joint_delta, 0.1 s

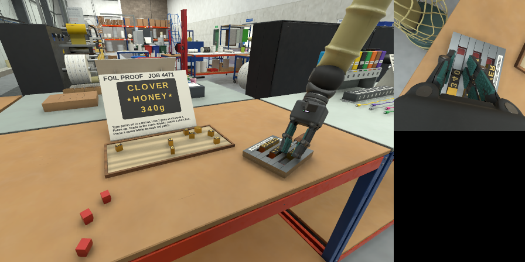R joints 148 38 -27 127 19 -29 28, 440 -422 913, -2 50 -86, 100 3 0, 28. Torso joints 707. Base. Camera 225 105 1210, 72 -55 -43, -61 -80 0

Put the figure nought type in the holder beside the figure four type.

R502501499499500493500507 B500500500
